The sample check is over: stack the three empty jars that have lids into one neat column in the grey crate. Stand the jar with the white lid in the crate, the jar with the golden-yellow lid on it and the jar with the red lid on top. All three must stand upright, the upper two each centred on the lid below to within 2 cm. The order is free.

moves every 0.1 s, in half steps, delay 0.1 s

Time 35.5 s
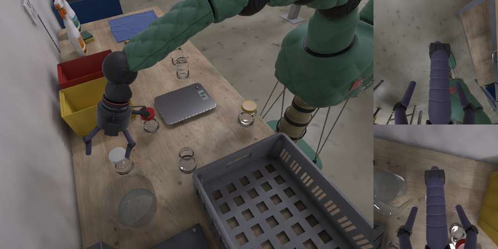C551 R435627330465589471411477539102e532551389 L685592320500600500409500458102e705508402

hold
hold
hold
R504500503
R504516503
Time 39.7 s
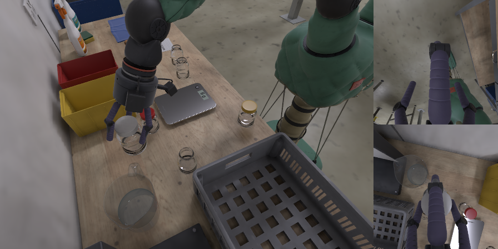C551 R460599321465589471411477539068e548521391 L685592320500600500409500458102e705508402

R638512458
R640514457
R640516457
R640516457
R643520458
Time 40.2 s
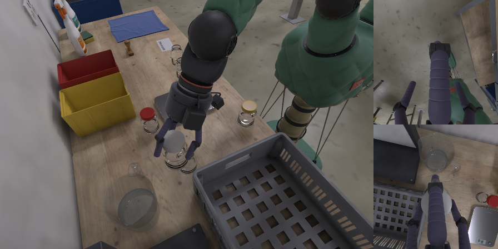C551 R487602312465589471411477539068e560511391 L685592320500600500409500458102e704508402

R644522457
R642528456
R636536457
R621556460
R606578466
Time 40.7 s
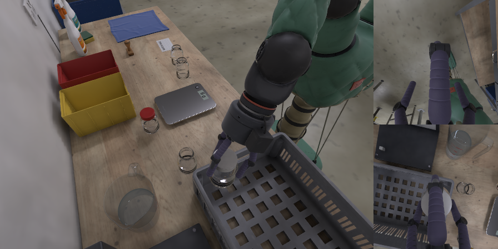C551 R514608303465589471411477539068e569508390 L685592320500600500409500458102e704508402

R583600473
R562614480
R539618489
R522612495
R511588499
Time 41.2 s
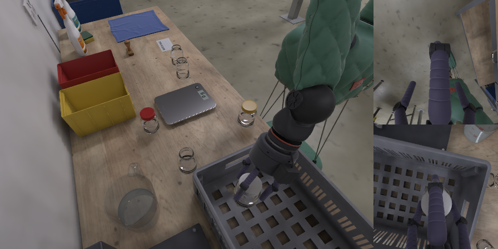C551 R527629298465589471410478539068e571517382 L685592320500600500409500458102e704508403

R506562504
R505534504
hold
hold
hold
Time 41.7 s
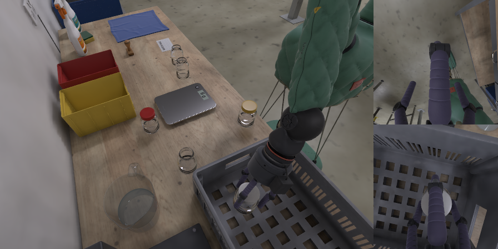C551 R528640298465589471410478538068e570525378 L685592320500600500409500458102e704508403

hold
R500498504500500500534
hold
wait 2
R501498502
hold
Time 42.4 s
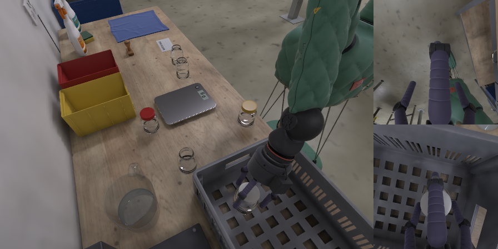C551 R528640298465589471410478538087e570525378 L685592320500600500409500458102e704508403

hold
hold
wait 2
R502466504
R502432508501500497500
R505394522504500495500
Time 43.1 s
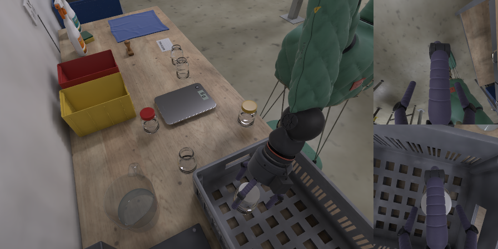C551 R528639298465589471410478538102e570525378 L685592320500600500409500458102e704508403

R510378542505500493500
R517384572506500490500
R524406600508500489500
R528444629512500485500
R532478645514500484500
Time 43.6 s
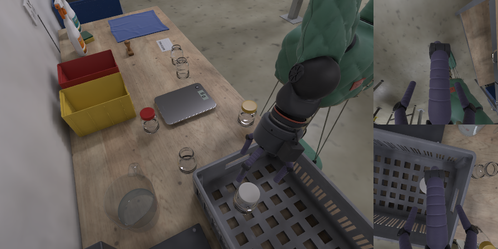C551 R531618309470592474409481538102e573509389 L685592320500600500409500458102e704508403

R532502654517500480500
R533516656519500479500
R531522657519500477500
R530526655521500476500
R529524658521500476500
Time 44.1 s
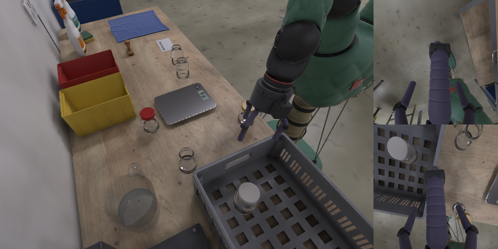C551 R536620338482597484407489536102e576499403 L685592320500600500409500458102e704509402

R530524660519500477500
R532524659519500479500
R535528651517500480500
R532536628515500486500
R523542598512500489500
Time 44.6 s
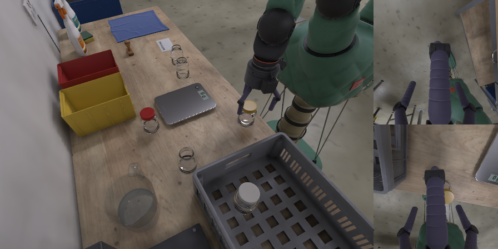C551 R542625367496600495406498535102e579495412 L685592320500600500409500458102e704509402

R513534561
R507520532
hold
hold
hold
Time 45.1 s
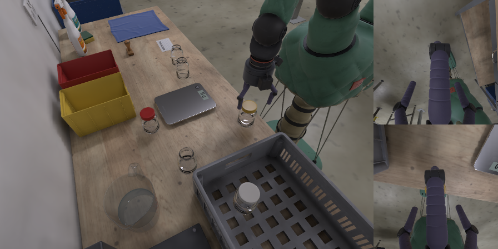C551 R544631377500600500406500535102e578496412 L685592320500600500409500458102e704509402

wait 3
R499498503
hold
R499498503
hold
hold
R501514502
R498534501
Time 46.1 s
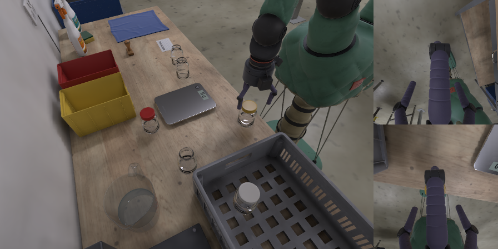C551 R544631377500600500406500535102e578496412 L685592320500600500409500458102e704509402

R500556500
R499568498
R500568500
R501560502497502499460
R502542504498500501460
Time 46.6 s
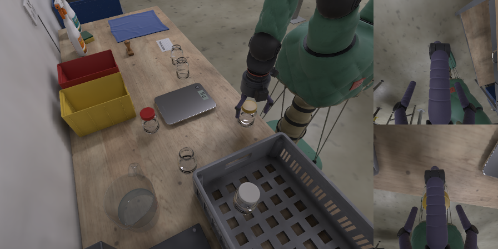C551 R544643376500600500406500535102e571502407 L685592320500600500409500458102e704509402

R502524504498500501460
R499508503500500500500
R502502504500500500460
R499498503500500500460
R501498502500500500472
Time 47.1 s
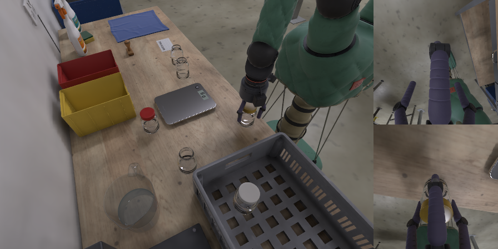C551 R544647376500600500406500535061e568506404 L685592320500600500409500458102e704509402

hold
hold
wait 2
R499468503
R499440503
R500412504
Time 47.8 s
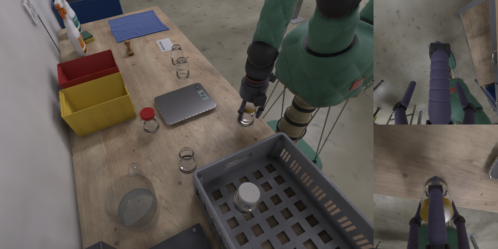C551 R544646376500600500406500535060e568506404 L685592320500600500409500458102e704509402

R503406505
R505428504
hold
R501482502
hold
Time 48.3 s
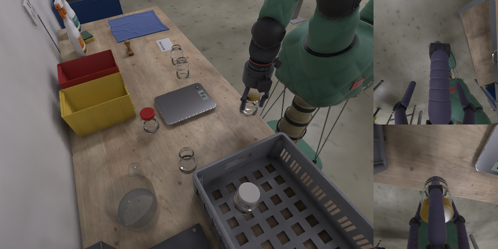C551 R544632377500600500406500535060e576497411 L685592320500600500409500458102e704509402

hold
hold
R501472497
R499448485
R492428454
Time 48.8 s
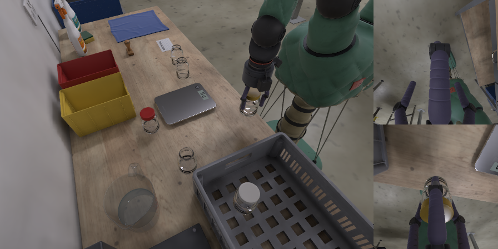C551 R544631376500600500406500535060e577496411 L685592320500600500409500458102e704509402

R487422426
R479426398
R478434383
R478442374
R478448370
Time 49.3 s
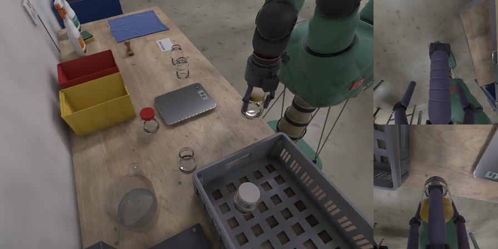C551 R541617359500600500406500535060e578494411 L685592320500600500409500458102e704509402

R476456366
R474462365
R474466365
R475470364
R477476363
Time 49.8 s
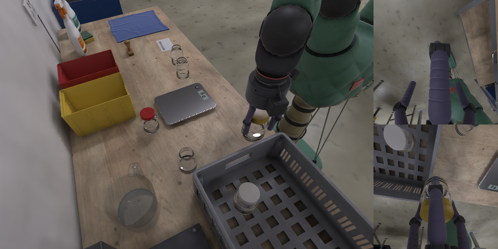C551 R535610333500600500406500535060e572499399 L685592320500600500409500458102e704508402

R479484362
R478504365
R475524373
R480548400
R485562431
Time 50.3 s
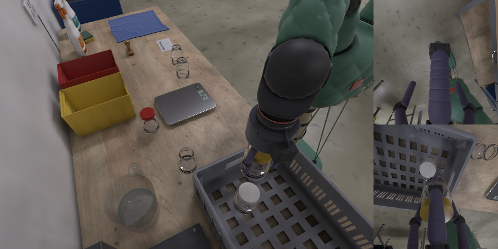C551 R531610306501600501406500535060e567512381 L685592320500600500409500458102e704508403

R493560465
R498550487
R500530500
hold
hold
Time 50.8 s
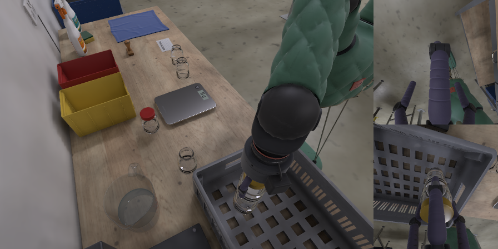C551 R529621299500600500406500535060e564522372 L685592320500600500409500458102e704508403

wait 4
R502494504
hold
R503492505
hold
hold
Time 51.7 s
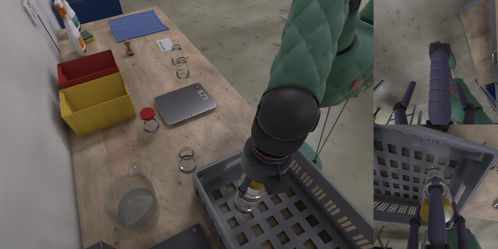C551 R529621299500600500406500535060e564522372 L685592320500600500409500458102e704508403

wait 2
R501496502500500500540
R501496502500500500540
R501496502500500500540
R502496504498500501540
hold
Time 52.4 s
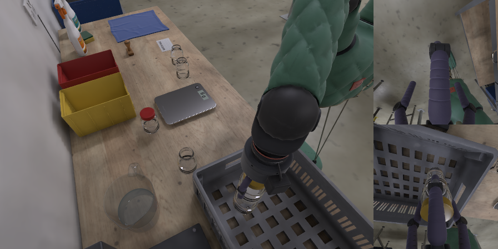C551 R529621299500600500406500535075e564522372 L685592320500600500409500458102e704508403

hold
hold
hold
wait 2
R499468503
R500438504
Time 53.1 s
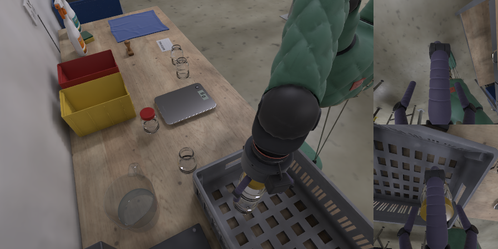C551 R529621299500600499406500535102e564522372 L685592320500600500409500458102e704508403

R495408507
R487398518
R464414539
R439438561
R418470580
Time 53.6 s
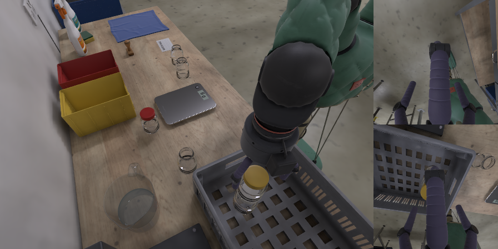C551 R526605302499600499406500535102e566515377 L685592320500600500409500458102e704508403

R404496594
R402514602
R404526606
R403530608
R401534609
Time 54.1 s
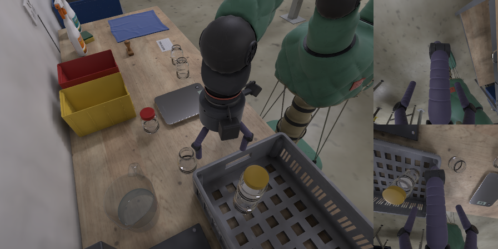C551 R508606320500600499406500535102e560513385 L685592320500600500409500458102e704508403

R400534608
R398534604
R399534601
R398534599
R399534601
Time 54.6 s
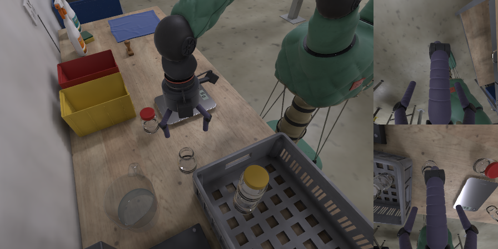C551 R488614340500600499406501535102e552516391 L685592320500600500409500458102e704508402

R400534603
R398534604
R398536604
R400540603
R404544599
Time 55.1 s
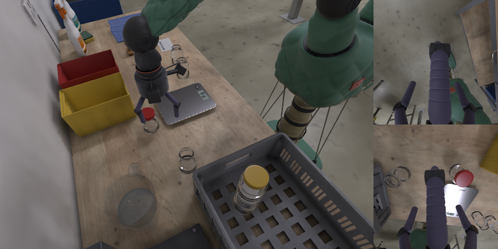C551 R468621359500600499406501535102e542525396 L685592320500600500409500458102e704508402

R421548583
R442546561
R466534538
hold
hold
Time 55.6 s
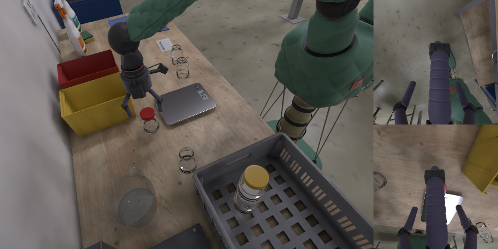C551 R454630372500600499406501535102e533537401 L685592320500600500409500458102e705509402

hold
hold
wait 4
R501498502
hold
hold
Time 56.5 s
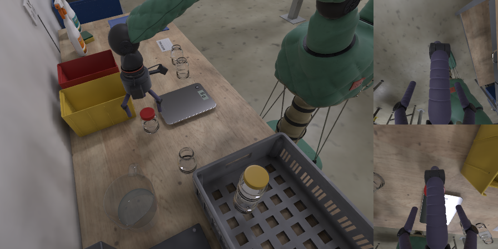C551 R454631373500600499406500535102e532538401 L685592320500600500409500458102e705509402

hold
R503496501
hold
R503498501
R504514503
R504532503
R503554501
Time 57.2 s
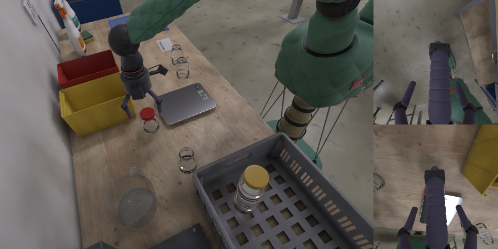C551 R454631372500600499406500535102e532538401 L685592320500600500409500458102e705509402

R501566502
R501566502
R502558504500500500460
R502542504500500500460
R504524503500500500460
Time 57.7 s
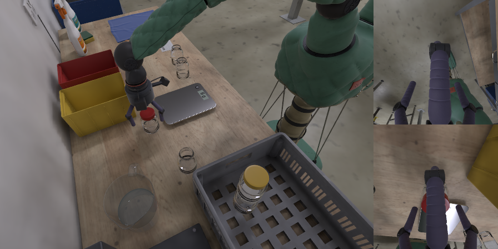C551 R454644372500600499406500535102e530545400 L685592320500600500409500458102e705509402

hold
R501502502500500500460
R501498502500500500460
R501498502500500500472
hold
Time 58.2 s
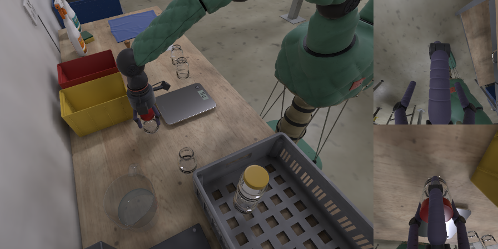C551 R454647372500600500406500535060e529547399 L685592320500600500409500458102e705508402

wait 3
R502468504
R503438501
R501410502
R501402502
R505428504
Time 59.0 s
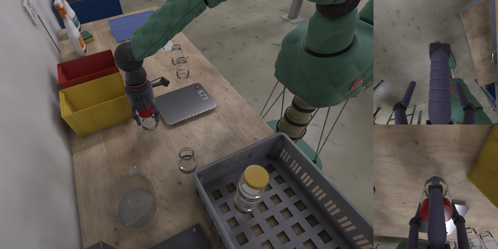C551 R454641372500600500406500535060e530543400 L685592320500600500409500458102e705509402

R502458504
hold
hold
hold
hold
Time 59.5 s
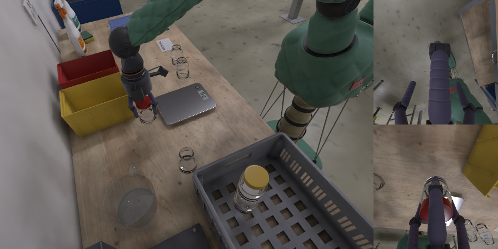C551 R454632372500600500406500535060e532539400 L685592320500600500409500458102e705509402

hold
hold
R509470495
R520444485
R545422461
R570418439
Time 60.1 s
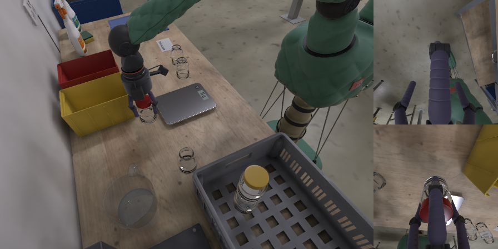C551 R455630371500600500406500535060e533537400 L685592320500600500409500458102e705509402

R589426419
R597432408
R601440403
R604442401
R605442403
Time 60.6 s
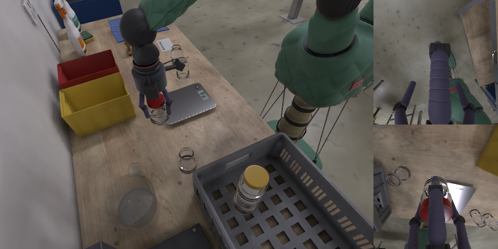C551 R471616356500600500406500535060e544523396 L685592320500600500409500458102e705509402

R605438403
R605438403
R605438403
R605438403
R607438402
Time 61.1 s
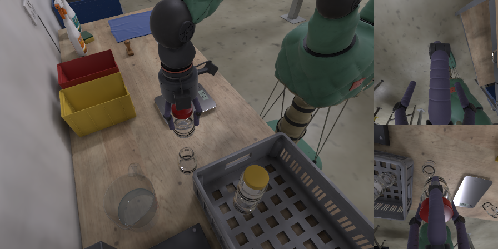C551 R491605336500600500406500535060e554514391 L685592320500600500409500458102e704508402

R607440402
R604442401
R604440404
R602442405
R598454411
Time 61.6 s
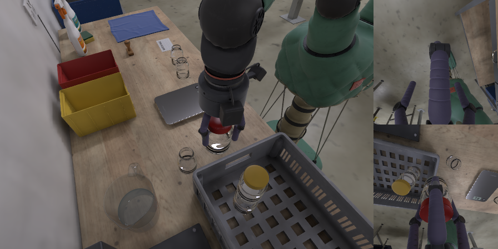C551 R511594316500600500406500535060e562510386 L685592320500600500409500458102e704508403

R591472419
R571508437
R550538457
R528554476
R513550491
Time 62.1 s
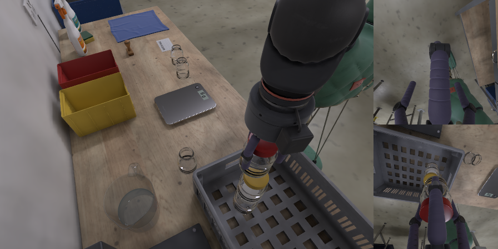C551 R527592301500600500406500535060e567512378 L685592320500600500409500458102e704508403

R506530499
R504514503
hold
hold
hold
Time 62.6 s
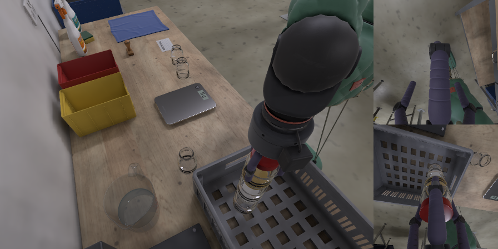C551 R529598299500600500406500535060e567514377 L685592320500600500409500458102e704508403

R502498504500502500540
R502498504500502500540
R502498504500500500540
R502498504500500500540
R502498504500500500540
hold
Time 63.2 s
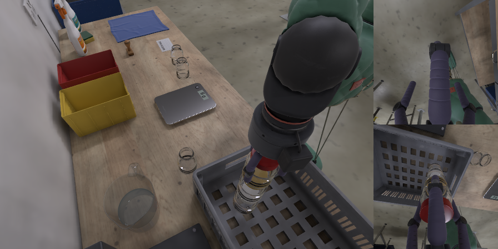C551 R529599299500600500406500535073e567514377 L685592320500600500409500458102e704508403

hold
hold
R502492504
R502472504
R505448506
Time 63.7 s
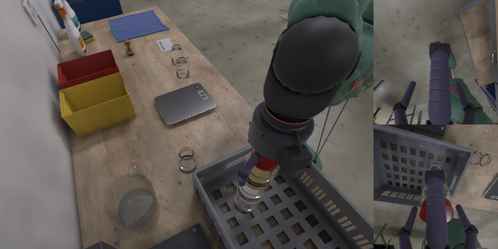C551 R529599299500600500407500536101e567514377 L685592320500600500409500458102e704508403

R509422509
R515410517
R525418536
R536434562
R552456588
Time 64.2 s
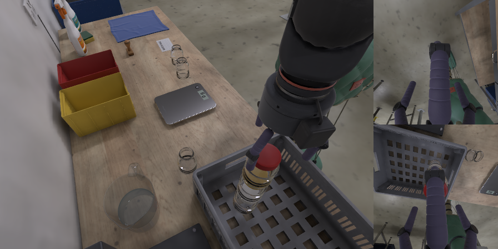C551 R532585302500600499407500536101e569509380 L685592320500600500409500458102e704508403

R564470602
R570480610
R569486608
R560488595
R547490575
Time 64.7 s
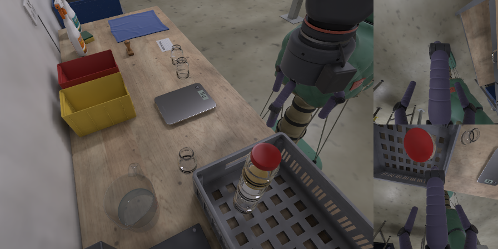C551 R544580321500600499407500536101e576496399 L685592320500600500409500458102e704508402

R529492548
hold
hold
hold
hold
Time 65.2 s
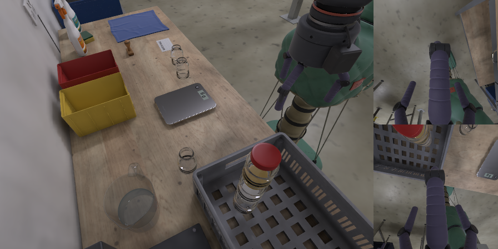C551 R548580328500600500407500536101e580492407 L685592320500600500409500458102e704509402

hold
hold
hold
R502496504
hold
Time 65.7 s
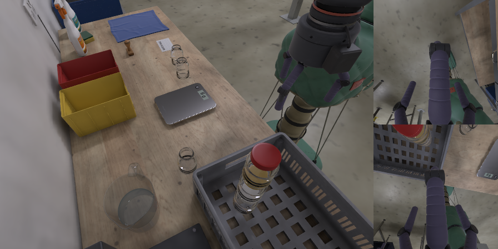C551 R548580328500600500407500536101e580492407 L685592320500600500409500458102e704508402

hold
hold
hold
hold
hold
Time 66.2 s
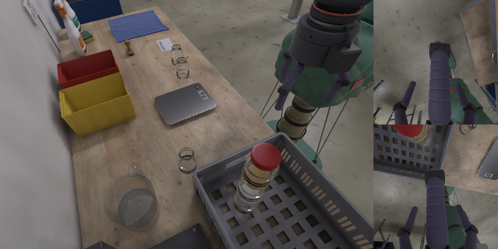C551 R548580328500600500407500536101e580492407 L685592320500600500409500458102e704508402

done
